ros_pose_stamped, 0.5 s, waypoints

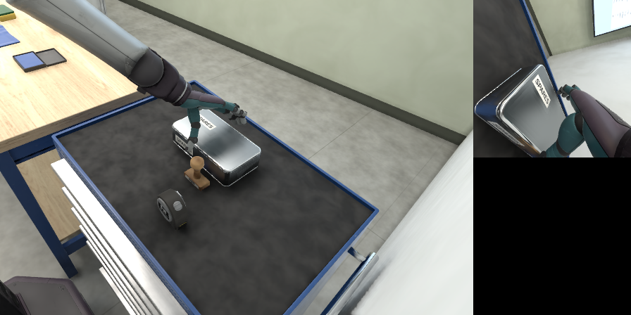R 236 665 57, 57 0 -82, 0 100 0, 96, tips 15 -31 111, 21 125 110, 4 127 110, -12 126 109, -30 122 87. Camera 649 261 573, -45 54 -71, 69 71 10
pose: {position: {x: 0.2363, y: 0.6655, z: 0.0569}, orientation: {x: -0.003, y: 0.955, z: -0.002, w: 0.297}}
gripper: {position: 0.0960}
thumb: {thumb_x: 0.0154, thumb_y: -0.0307, thumb_z: 0.1108}
index: {index_x: 0.0207, index_y: 0.1250, index_z: 0.1104}
middle: {middle_x: 0.0038, middle_y: 0.1269, middle_z: 0.1104}
ring: {ring_x: -0.0124, ring_y: 0.1264, ring_z: 0.1085}
little: {little_x: -0.0298, little_y: 0.1218, little_z: 0.0874}

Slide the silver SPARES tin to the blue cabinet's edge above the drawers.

pose: {position: {x: 0.2407, y: 0.6660, z: 0.0452}, orientation: {x: -0.003, y: 0.955, z: 0.000, w: 0.297}}
thumb: {thumb_x: 0.0153, thumb_y: -0.0211, thumb_z: 0.1175}
index: {index_x: 0.0206, index_y: 0.1197, index_z: 0.1143}
middle: {middle_x: 0.0038, middle_y: 0.1239, middle_z: 0.1126}
ring: {ring_x: -0.0125, ring_y: 0.1264, ring_z: 0.1086}
little: {little_x: -0.0299, little_y: 0.1218, little_z: 0.0875}
